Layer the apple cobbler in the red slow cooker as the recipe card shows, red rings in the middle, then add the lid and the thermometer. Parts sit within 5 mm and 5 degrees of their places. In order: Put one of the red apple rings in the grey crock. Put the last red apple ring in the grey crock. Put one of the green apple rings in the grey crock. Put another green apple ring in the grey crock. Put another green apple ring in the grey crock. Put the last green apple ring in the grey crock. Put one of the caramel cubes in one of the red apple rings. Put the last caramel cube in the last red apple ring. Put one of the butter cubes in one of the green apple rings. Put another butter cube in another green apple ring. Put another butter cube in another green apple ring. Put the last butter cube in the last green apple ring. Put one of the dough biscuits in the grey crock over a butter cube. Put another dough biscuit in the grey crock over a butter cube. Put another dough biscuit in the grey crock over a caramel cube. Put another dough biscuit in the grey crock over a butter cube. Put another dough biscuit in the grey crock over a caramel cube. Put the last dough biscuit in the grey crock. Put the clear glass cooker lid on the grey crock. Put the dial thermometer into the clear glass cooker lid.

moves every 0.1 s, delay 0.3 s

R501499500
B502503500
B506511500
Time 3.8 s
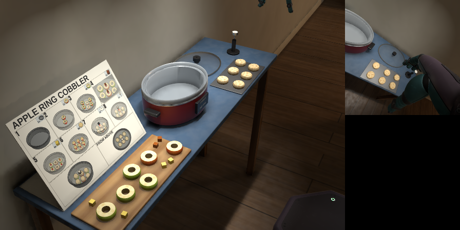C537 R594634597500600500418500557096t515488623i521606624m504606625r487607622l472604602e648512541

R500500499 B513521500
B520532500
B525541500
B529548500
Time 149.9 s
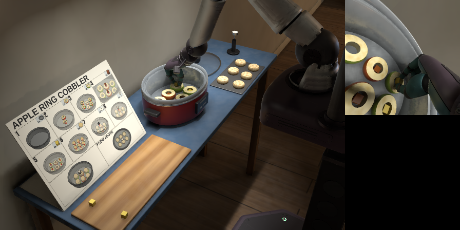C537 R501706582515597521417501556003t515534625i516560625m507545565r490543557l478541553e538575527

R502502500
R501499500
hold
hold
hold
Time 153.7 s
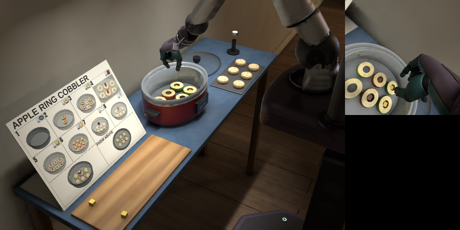C537 R496678561509598515415500553015t514526625i515568626m506543574r490540566l479539560e552554507

R489493439495498503500
R488495440494497503500
R487498440494497503500
R486499440494498503500
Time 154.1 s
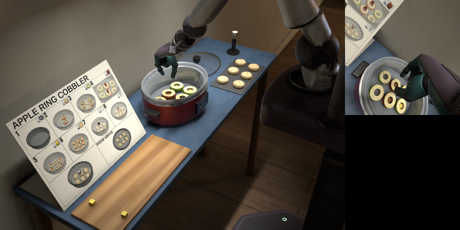C537 R492675542506599510414500551015t514526625i515568626m506543574r490540566l479539560e554551494

R486500440494498503500
R486500439494498503500
R486500438494498503500
R486501437495498503500
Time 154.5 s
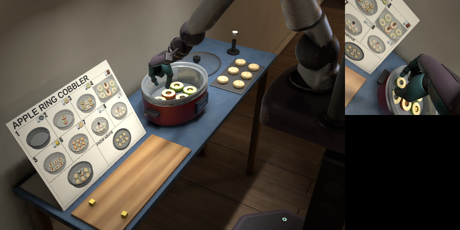C537 R487674523502600504413500549015t514526625i515568626m506543574r490540566l479539560e555551484

R487502437495498503500
R487503437495498503500
R488503438494498503500
R488503439494497503500
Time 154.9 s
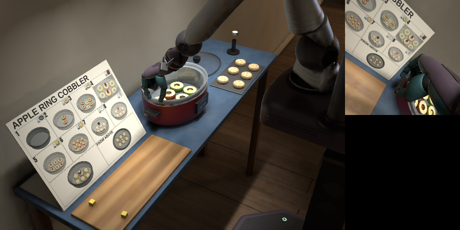C537 R482675503499600498412500547015t514526625i515568626m506543574r490540566l479539560e556552472

R489502439495497503500
R488502439495498503500
R487503438495498503500
R485505438495498503500
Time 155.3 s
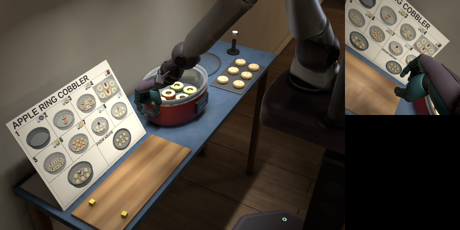C537 R478676484497600492410500544015t514526625i515568626m506543574r490540566l479539560e557555461

R485508439495498503500
R486510438495498502500
R488513440495498502500
R488517442496498502500
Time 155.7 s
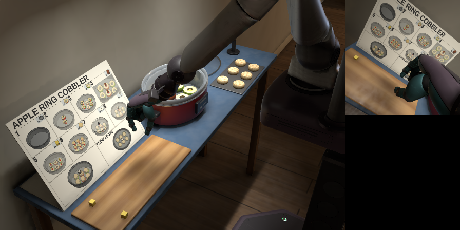C537 R473678465494599487410500543015t514526625i515568626m506543574r490540566l479539560e559561448

R488522445496498502500
R488527448497498501500
R489533452498498501500
R490540458499498501500
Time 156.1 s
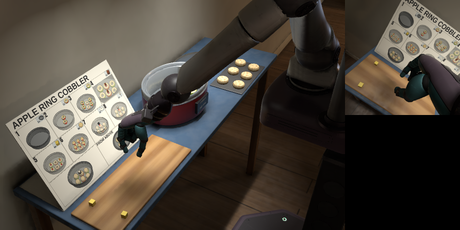C537 R468683446492598483409500541015t514526625i515568626m506543574r490540566l479539560e560570437

R492545464
R494548470
R495546478500499500500
R497540487
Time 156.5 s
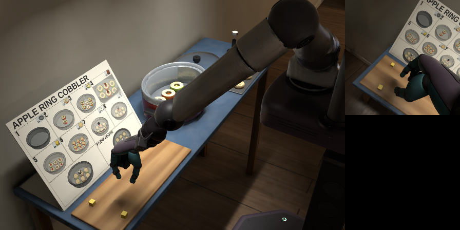C537 R465694432492598481408500539015t514526625i515568626m506543574r490540566l479539560e558583427

R498531493
R499519498
R500509500
hold
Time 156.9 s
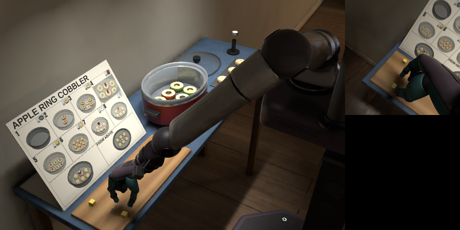C537 R463708426493598481408500538015t514526625i515568626m506543574r490540566l479539560e556594422

hold
hold
R501501500
R502504500
R502508500500501500500
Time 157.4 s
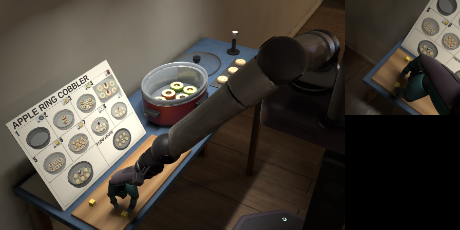C537 R463710426492598481408500538015t514526625i515568626m506543574r490540566l479539560e555596422

R502511501
R502513501
R501513501500501501500
R501511501
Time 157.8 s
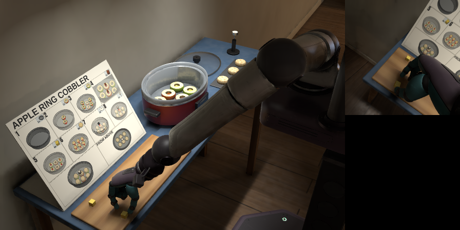C537 R463712426492598481408500539015t514526625i515568626m506543574r490540566l479539560e554598422

R501508501
R501505501
R501502501
hold
